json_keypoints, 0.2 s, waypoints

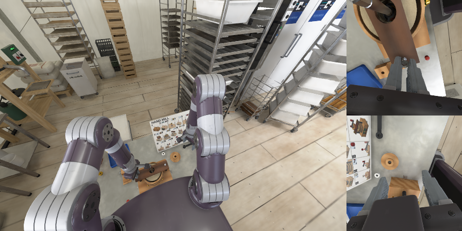R 334 -282 281, 0 0 -100, -94 -35 0, 68. L 305 91 219, 0 0 -100, -86 52 0, 15. Base. Camera 16 -32 979, 63 -26 -73, -39 -92 0
{"right": {"points": [333.4, -281.3, 401.3, 374.9, -266.5, 281.3, 292.2, -297.0, 281.3]}, "left": {"points": [304.6, 91.0, 338.7, 289.7, 100.3, 218.8, 319.4, 82.3, 218.7]}, "base": [0.0, 0.0, 0.000]}

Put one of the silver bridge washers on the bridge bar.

{"right": {"points": [333.4, -281.3, 401.2, 374.9, -266.6, 281.2, 292.2, -297.0, 281.3]}, "left": {"points": [303.8, 90.7, 336.9, 295.0, 96.3, 216.9, 312.4, 85.8, 216.9]}}
